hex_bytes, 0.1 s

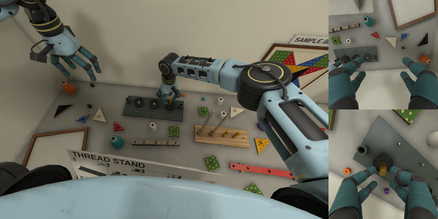R 22 555 403, 0 100 0, -86 0 -52, 28, tips 19 -22 131, 19 22 131, -19 22 131, -19 -22 131. L -281 309 338, 1 100 0, -98 1 21, 80, tips 18 48 131, 19 -48 131, -19 -49 131, -19 48 131. Base. Head 5 59. Camera 623, 0 86 51, 100 0 0

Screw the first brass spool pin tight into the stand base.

80C8178027F87F762DC0F800800800800800800800800800800800800800800800800800800467800800800800800800800800800800800800800800800800800
